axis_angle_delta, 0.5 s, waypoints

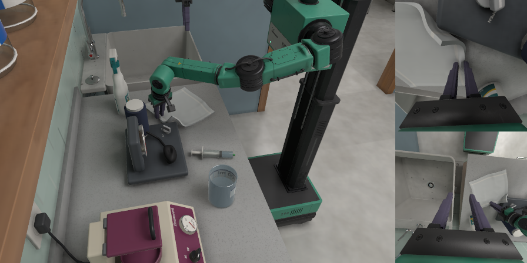R 453 -201 275, 0 0 -100, 0 100 0, 40. L 612 28 16, 9 -30 -95, 90 42 -5, 13. Camera 645 971 812, -14 -71 -69, -98 20 0

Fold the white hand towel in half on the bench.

right position: 0.1 -0.1 0.0; rotation: 0.16 0.98 -0.12 0.2
left position: -1.0 -0.3 -0.1; rotation: 0.71 -0.70 -0.06 0.4; gripper: 0.6
